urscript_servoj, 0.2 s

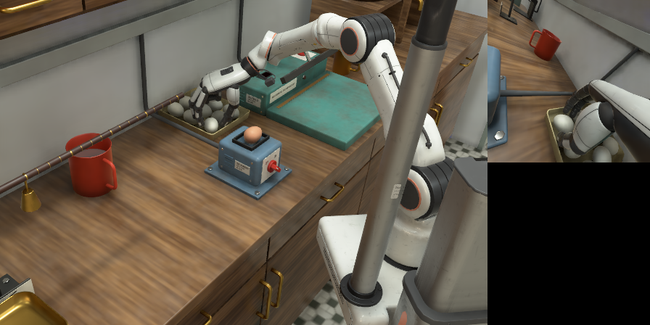R joints -21 44 77 39 64 -119, 642 411 893, 0 17 -98, 0 98 17, 45, tips 22 32 177, 34 99 178, 9 99 178, -14 61 79, -32 59 72. Torso joints 487. Camera -759 553 1756, 80 -14 -59, -14 -99 6
servoj([-0.3706, 0.7615, 1.3481, 0.6877, 1.1153, -2.0761])
rq_move(170)
set_thumb([0.022, 0.032, 0.177])
set_index([0.034, 0.099, 0.178])
set_middle([0.009, 0.099, 0.178])
set_ring([-0.014, 0.061, 0.079])
set_little([-0.032, 0.059, 0.072])
set_torso([0.487])

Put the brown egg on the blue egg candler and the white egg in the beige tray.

servoj([-0.3703, 0.7425, 1.3471, 0.6716, 1.1290, -2.0600])
set_thumb([0.021, 0.032, 0.177])
set_ring([-0.014, 0.059, 0.085])
set_little([-0.031, 0.056, 0.077])
